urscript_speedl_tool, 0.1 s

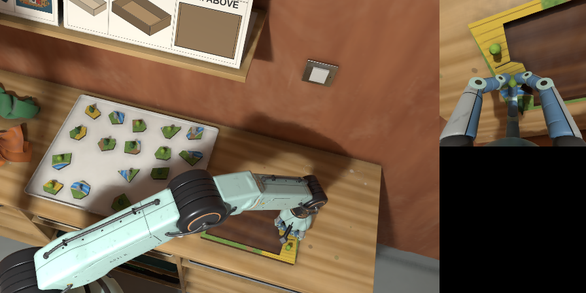R 264 1160 418, 0 100 0, -47 0 88, 9, tips 0 -13 146, 11 5 146, -11 6 146. Base. Camera 1200, 4 85 52, 100 -4 0

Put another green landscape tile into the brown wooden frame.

speedl(in_tool([-0.001, -0.002, 0.007, 0.00, 0.00, 0.00]), a=5)
rq_move(239)
set_thumb([0.000, 0.000, 0.000])
set_index([0.000, 0.000, 0.000])
set_middle([0.000, 0.000, 0.000])
set_base([0.000, 0.000, 0.00])
